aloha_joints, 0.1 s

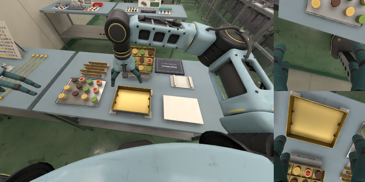R joints 99 19 -84 99 99 -98 -9, 410 -7 1087, 0 0 -100, 0 100 0, 112, tips 19 -66 131, 19 66 131, -19 66 131, -19 -66 131. L joints 146 85 -127 107 100 -107 112, 391 426 1120, 0 0 -100, 0 -100 0, 112, tips 19 66 131, 19 -66 131, -19 -66 131, -19 66 131. Torso joints 732. Base. Head -9 56. Camera 121 -11 1420, 55 -9 -83, -16 -99 0
[2.542, 1.483, -2.215, 1.861, 1.741, -1.859, 1.948, 1.00, 0.019, 0.066, 0.131, 0.019, -0.066, 0.131, -0.019, -0.066, 0.131, -0.019, 0.066, 0.131, 1.721, 0.336, -1.463, 1.731, 1.737, -1.703, -0.156, 1.00, 0.019, -0.066, 0.131, 0.019, 0.066, 0.131, -0.019, 0.066, 0.131, -0.019, -0.066, 0.131, 0.732, 0.000, 0.000, 0.000, -0.160, 0.984]

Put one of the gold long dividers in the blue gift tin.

[2.537, 1.475, -2.218, 1.851, 1.742, -1.853, 1.943, 1.00, 0.019, 0.066, 0.131, 0.019, -0.066, 0.131, -0.019, -0.066, 0.131, -0.019, 0.066, 0.131, 1.719, 0.331, -1.465, 1.720, 1.735, -1.703, -0.163, 1.00, 0.019, -0.066, 0.131, 0.019, 0.066, 0.131, -0.019, 0.066, 0.131, -0.019, -0.066, 0.131, 0.732, 0.009, 0.014, -0.058, -0.160, 0.984]
